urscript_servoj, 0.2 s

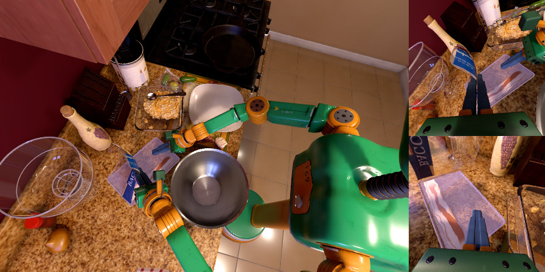R joints 69 14 -99 46 -121 18 31, 594 -50 18, 69 33 -65, 42 -91 -1, 0. L joints 79 32 -87 71 -105 29 -19, 590 63 143, 67 -47 -57, -72 -57 -39, 2. Torso joints 889. Camera 400 152 757, 3 -41 -91, -96 -26 8
servoj([1.2024, 0.2421, -1.7289, 0.8037, -2.1053, 0.3115, 0.5396]) # right
rq_move(255) # right
servoj([1.3862, 0.5535, -1.5254, 1.2337, -1.8297, 0.5070, -0.3376]) # left
rq_move(250) # left
set_torso([0.889])

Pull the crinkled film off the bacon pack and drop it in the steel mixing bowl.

servoj([1.2005, 0.2366, -1.7345, 0.7922, -2.0832, 0.3131, 0.5231]) # right
rq_move(254) # right
servoj([1.4409, 0.5762, -1.4913, 1.2747, -1.7976, 0.5739, -0.2699]) # left
rq_move(254) # left
